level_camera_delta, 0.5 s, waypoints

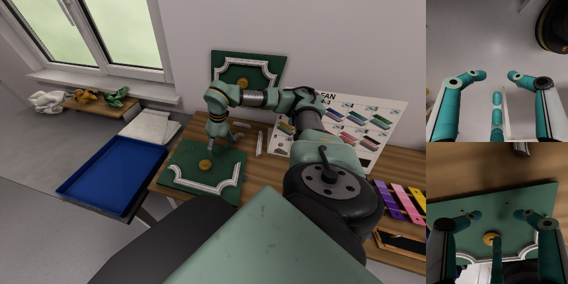R 16 467 410, -1 100 -1, 56 0 -83, 63, tips 0 -39 146, 36 21 146, -33 19 146. L -688 469 2, 0 100 0, 99 0 12, 45, tips 0 30 147, 26 -15 146, -26 -15 146. Base. Head -39 47. Camera 541, 0 73 68, 100 0 0

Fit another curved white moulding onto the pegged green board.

R575504609500584499491t500504499i494496499m505497499 L500500500500500500501t500501500i500500500m500500500 B500500500
